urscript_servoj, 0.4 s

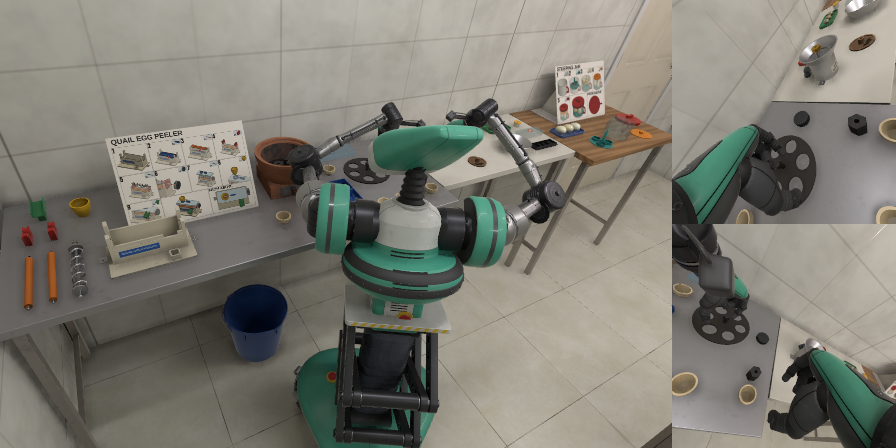R joints 102 55 -50 109 77 -95 33, 545 -201 218, 1 0 -100, 97 26 1, 29, tips 15 16 124, 15 77 125, 7 44 74, -10 40 66, -22 40 59. L joints 103 21 -64 91 55 -94 52, 608 3 145, -1 1 -100, -99 14 1, 34, tips 15 -13 125, 15 -80 125, 6 -44 74, -10 -40 66, -21 -39 60. Torso joints 129. Base. Camera -801 220 920, 78 -3 -63, 4 -100 9
servoj([1.7877, 0.9630, -0.8689, 1.9056, 1.3484, -1.6593, 0.5769]) # right
rq_move(178) # right
set_thumb([0.015, 0.016, 0.124]) # right
set_index([0.015, 0.077, 0.125]) # right
set_middle([0.007, 0.044, 0.074]) # right
set_ring([-0.010, 0.040, 0.066]) # right
set_little([-0.022, 0.040, 0.059]) # right
servoj([1.7953, 0.3645, -1.1213, 1.5936, 0.9671, -1.6433, 0.9162]) # left
rq_move(165) # left
set_thumb([0.015, -0.013, 0.125]) # left
set_index([0.015, -0.080, 0.125]) # left
set_middle([0.006, -0.044, 0.074]) # left
set_ring([-0.010, -0.040, 0.066]) # left
set_little([-0.021, -0.039, 0.060]) # left
set_torso([0.129])
set_base([0.000, 0.000, 0.0000])

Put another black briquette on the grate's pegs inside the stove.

servoj([1.7448, 1.2621, -0.7699, 2.0240, 1.5003, -1.6654, 0.5370]) # right
rq_move(179) # right
set_middle([0.006, 0.043, 0.074]) # right
set_ring([-0.010, 0.040, 0.065]) # right
set_little([-0.021, 0.040, 0.059]) # right
servoj([1.7549, 0.1389, -1.1976, 1.3753, 0.8912, -1.4879, 0.8614]) # left
rq_move(163) # left
set_thumb([0.015, -0.013, 0.124]) # left
set_index([0.015, -0.080, 0.126]) # left
set_ring([-0.010, -0.040, 0.065]) # left
set_little([-0.021, -0.039, 0.059]) # left
set_torso([0.130])
set_base([0.000, 0.000, -0.0003])
